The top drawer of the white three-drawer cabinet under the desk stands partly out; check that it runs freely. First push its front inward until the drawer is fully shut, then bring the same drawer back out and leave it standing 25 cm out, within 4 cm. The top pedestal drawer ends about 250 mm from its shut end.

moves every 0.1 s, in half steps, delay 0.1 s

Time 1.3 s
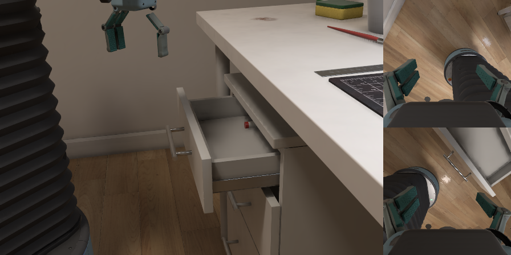C523 R471549468500600501580501440120e447495412 L374550573502600500580498440120e339511526

hold
R500504500 L500504500
R500516500e500516500 L500516500e500516500
R500530500e501532498 L500530500e500534500
R500544500e500544500 L500544500e500544500
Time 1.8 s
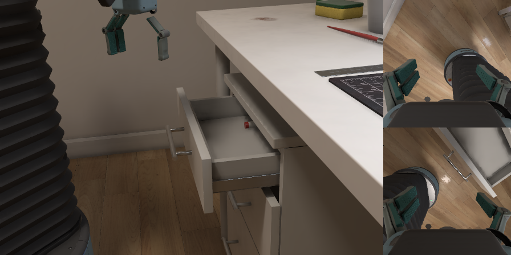C523 R471552468499600501580501440120e446496412 L374553573502600500580498440120e339512526

R500552500e493548502 L500552500e498544499
R500548500e496546502 L500548500e498542499
R500540500e500542500 L500540500e500542500
R500538500e501540498 L500538500e500542500
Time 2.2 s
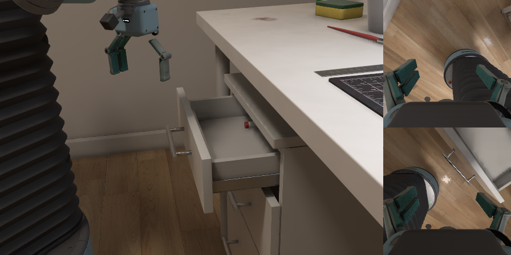C523 R471563468499600500580501440120e446507412 L374563573502600499580498440120e338521526

R500542500e500542500 L500542500e500542500
R500542500e500542500 L500542500e500542500
R500536500e503540500 L500536500e500542500
R500524500e508532496 L500526500e503538502
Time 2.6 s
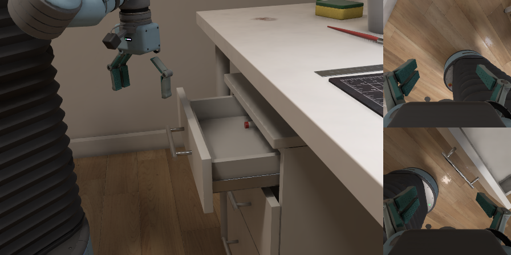C523 R471572468499600500580501440120e446516412 L374573573502600499580498440120e338530526

Le502522501
R500502500
hold
hold
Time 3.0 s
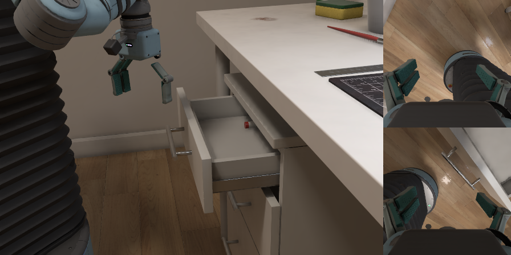C523 R471574468500600501580501440120e447520412 L374575573502600500580498440120e339536526

hold
R500504500498498499489
R501506498500494497478
R502506497499490494500
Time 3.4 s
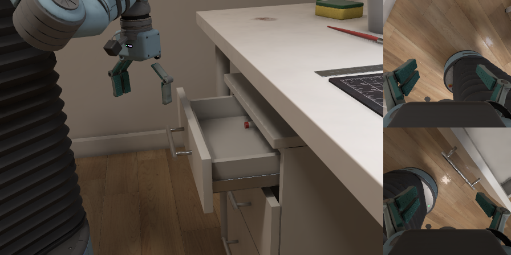C523 R471574468500600500580500441115e446520412 L374575573502600500580498440120e339535526

R504508495499486492479
R504512495497482490500
R504516495497478488485
R505516496496476485500
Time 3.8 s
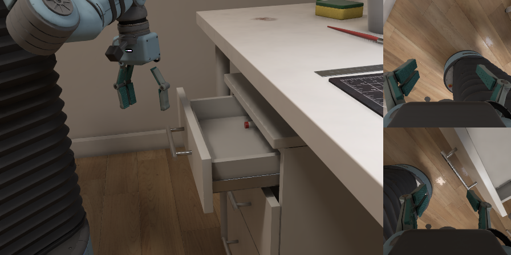C523 R471577467506600499587494451085e444522412 L374575573502600500580498440120e339535526

R506516495497474483485
R506516495496472485500
R508516493496472482485
R508518493496470482500
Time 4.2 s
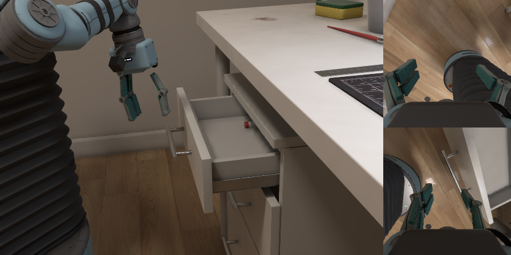C523 R473580466518598499594482470062e438524411 L374575573502600500580498440120e339535526

R509518494496470482486
R508520493496472482500
R508520493497474483495
R508516493496476485500
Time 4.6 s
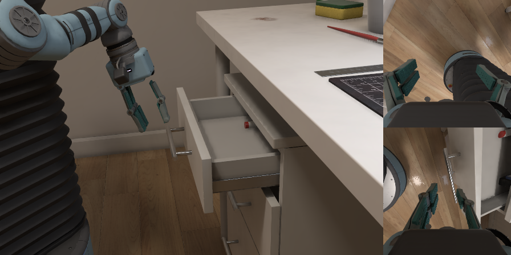C523 R474585464531595501595469492040e431526409 L374575573502600499580498440120e339535526

R505514494497476488500
R504512495498480489500
R502510497498484489500
R501506498499490492500
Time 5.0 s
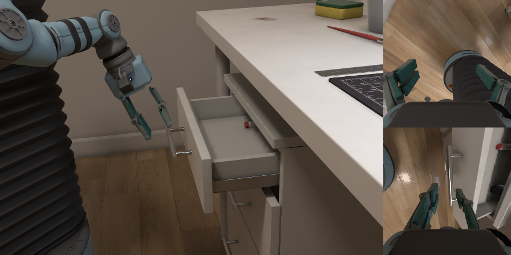C523 R476588463539592505592461508040e427526407 L374575573502600500580498440120e339535526

R500504500500494497500
R500502500
hold
hold
hold
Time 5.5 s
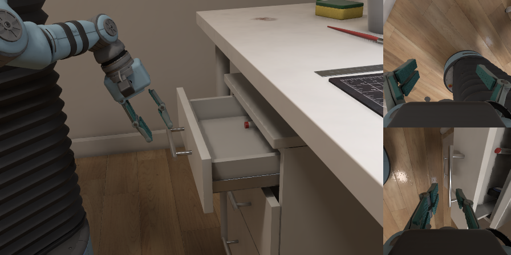C523 R476589463541591506590459512040e425526406 L374575573502600500580498440120e339535526

R502506501
R504512501
R509518502
R513524502
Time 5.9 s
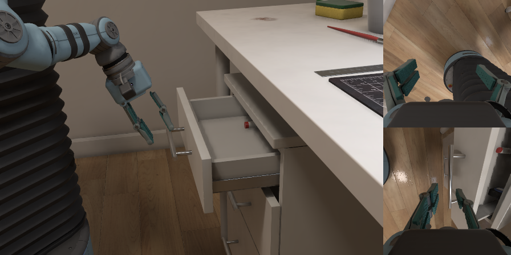C523 R476590463541591506590459512040e425527407 L374575573502600500580498440120e339535526

R513528502
R513528502
R512530501
R513526502
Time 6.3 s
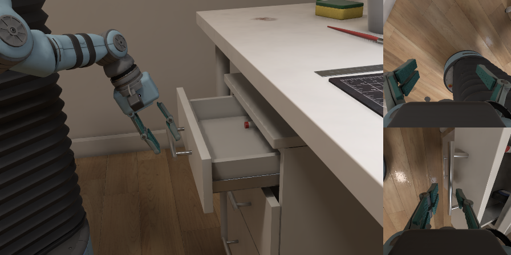C523 R480598463541591506590459512040e425529410 L374575573502600500580498440120e339535526

R510520500
R504512501
R502504501501498498500
hold
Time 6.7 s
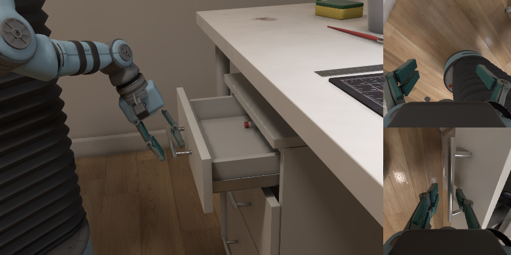C523 R482602464541591506590459512040e425530413 L374575573502600500580498440120e339535526

R500500500
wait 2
R503500500
R507500500
R509500502
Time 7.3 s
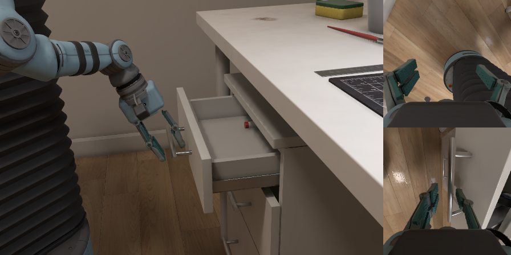C523 R482602464541591506590458513040e425530413 L374575573502600500580498440120e339535526

R510498503
R512498501
R513500502
R519500504
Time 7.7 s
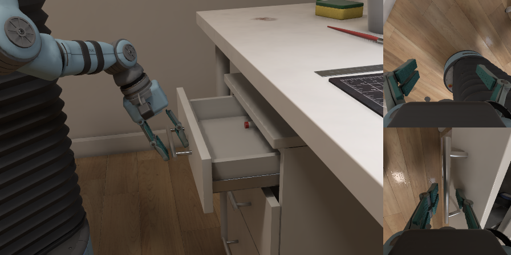C523 R484602464541591507590459513039e427530414 L374575573502600500580498440120e339535526

R524500505
R526500505
R529500504
R529498504
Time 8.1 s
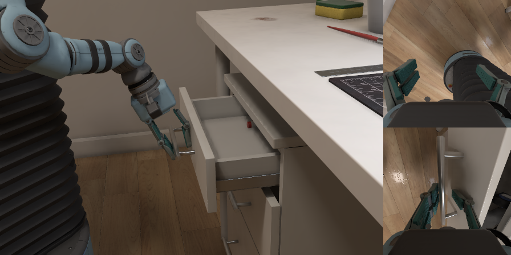C523 R488602465541591506590459513037e430530416 L374575573502600500580498440120e339535526

R532496504
R534498505
R535500506
R535500506
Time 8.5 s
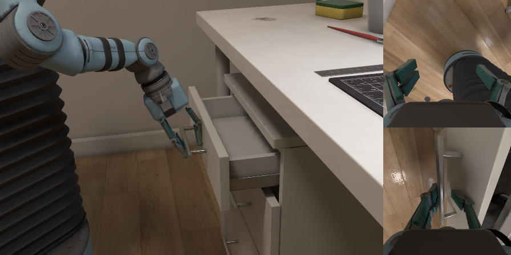C523 R495602466541591506590459513036e435529419 L374575573502600500580498440120e339535526

R535498503
R533498502
R532498504
R529498504
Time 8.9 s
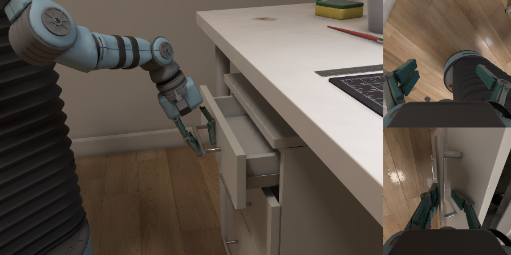C523 R503602467541591506590459513036e440529422 L374575573502600500580498440120e339535526

R526498505
R524498505
R521498505
R519498504
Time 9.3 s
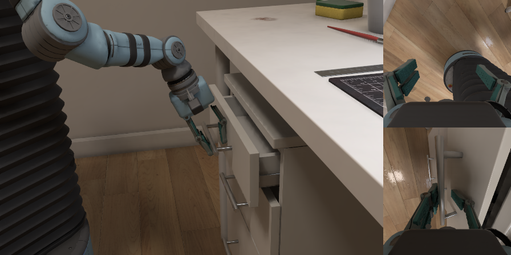C523 R508602467541591506590459513036e444528426 L374575573502600500580498440120e339535526

R518498503
R515500503
R512500501
R509498502
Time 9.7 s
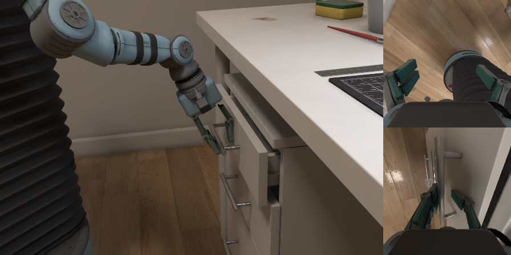C523 R512602468541591506590459513036e446527429 L374575573502600500580498440120e339535526

R510498500
R510500500
R509500502
R507498500
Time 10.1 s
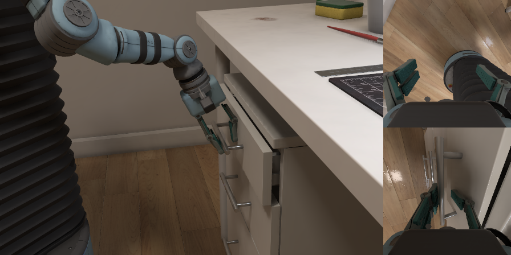C523 R514602468541591507590459513036e447527430 L374575573502600500580498440120e339535526

hold
hold
hold
hold
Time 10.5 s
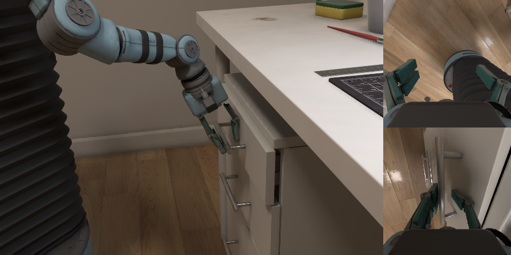C523 R515601469541591507590459513037e448527430 L374575573502600500580498440120e339535526

R504500501
R507500500
R509500502
R510500500
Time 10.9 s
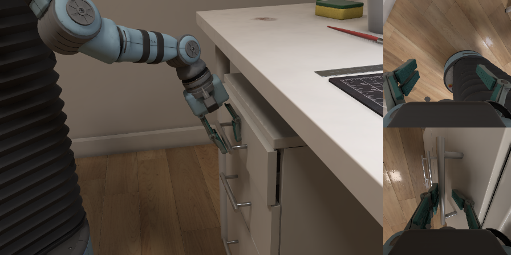C523 R516601469541591507590459513037e448527431 L374575573502600500580498440120e339535526

R507500500
R504500501
R506500502
R506500502
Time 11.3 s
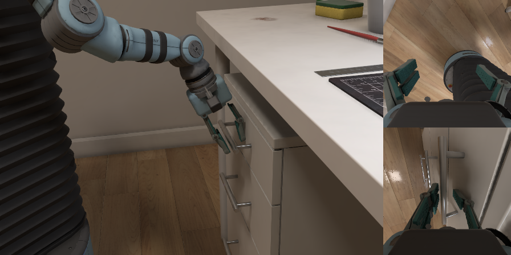C523 R518601469541591506590459513038e449526432 L374575573502600500580498440120e339535526

hold
hold
R502500501
hold
